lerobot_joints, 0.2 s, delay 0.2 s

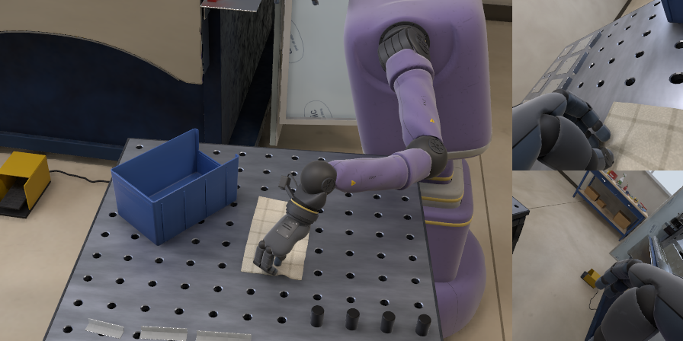R joints 125 3 -68 111 81 -115 103, 412 36 1049, 0 0 -100, 100 0 0, 83, tips 17 -11 104, 26 92 107, 7 92 107. L joints -27 65 63 77 55 -68 23, 342 808 815, 2 -2 -100, -54 -84 0, 7, tips 17 -28 105, 26 -51 106, 7 -51 106. Torso joints 180. Camera 217 1809 1815, 13 -79 -60, -98 -18 2
{"right_j1.pos": 125.1, "right_j2.pos": 3.0, "right_j3.pos": -67.6, "right_j4.pos": 110.9, "right_j5.pos": 81.0, "right_j6.pos": -115.5, "right_j7.pos": 102.6, "right_grip.pos": 100, "right_thumb_x.pos": 16.7, "right_thumb_y.pos": -10.7, "right_thumb_z.pos": 104.2, "right_index_x.pos": 26.3, "right_index_y.pos": 91.7, "right_index_z.pos": 106.6, "right_middle_x.pos": 7.2, "right_middle_y.pos": 91.7, "right_middle_z.pos": 106.6, "left_j1.pos": -27.4, "left_j2.pos": 65.3, "left_j3.pos": 63.2, "left_j4.pos": 76.9, "left_j5.pos": 55.2, "left_j6.pos": -68.0, "left_j7.pos": 23.1, "left_grip.pos": 9, "left_thumb_x.pos": 17.2, "left_thumb_y.pos": -28.1, "left_thumb_z.pos": 105.2, "left_index_x.pos": 26.3, "left_index_y.pos": -51.1, "left_index_z.pos": 105.8, "left_middle_x.pos": 7.2, "left_middle_y.pos": -51.1, "left_middle_z.pos": 105.8, "t1.pos": 179.7}

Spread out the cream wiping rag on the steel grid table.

{"right_j1.pos": 125.1, "right_j2.pos": 3.0, "right_j3.pos": -67.6, "right_j4.pos": 111.0, "right_j5.pos": 81.1, "right_j6.pos": -115.5, "right_j7.pos": 102.6, "right_grip.pos": 100, "right_thumb_x.pos": 16.7, "right_thumb_y.pos": -10.7, "right_thumb_z.pos": 104.3, "right_index_x.pos": 26.3, "right_index_y.pos": 91.7, "right_index_z.pos": 106.6, "right_middle_x.pos": 7.2, "right_middle_y.pos": 91.7, "right_middle_z.pos": 106.6, "left_j1.pos": -26.8, "left_j2.pos": 66.5, "left_j3.pos": 63.5, "left_j4.pos": 74.2, "left_j5.pos": 55.8, "left_j6.pos": -67.7, "left_j7.pos": 21.4, "left_grip.pos": 10, "left_thumb_x.pos": 17.1, "left_thumb_y.pos": -28.6, "left_thumb_z.pos": 105.2, "left_index_x.pos": 26.3, "left_index_y.pos": -51.4, "left_index_z.pos": 105.4, "left_middle_x.pos": 7.2, "left_middle_y.pos": -52.4, "left_middle_z.pos": 106.5, "t1.pos": 179.6}
